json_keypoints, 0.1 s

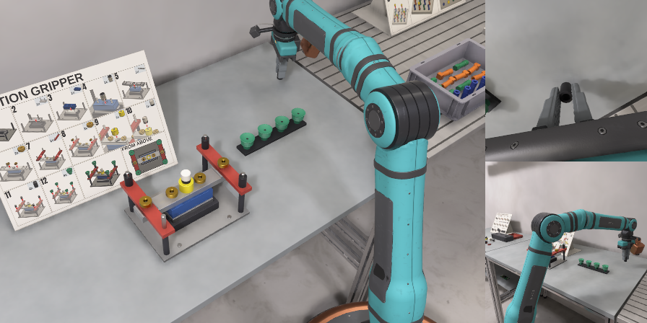R 794 -229 59, 0 -1 -100, 90 -43 0, 18. Base. Camera -172 697 1031, 54 -45 -72, -60 -80 4
{"arm": {"points": [793.5, -228.3, 179.4, 776.5, -220.9, 59.4, 810.8, -237.4, 59.5]}, "base": [0.0, 0.0, 0.000]}

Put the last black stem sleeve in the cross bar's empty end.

{"arm": {"points": [761.3, -169.0, 199.1, 746.0, -162.3, 79.1, 776.0, -176.4, 79.1]}}
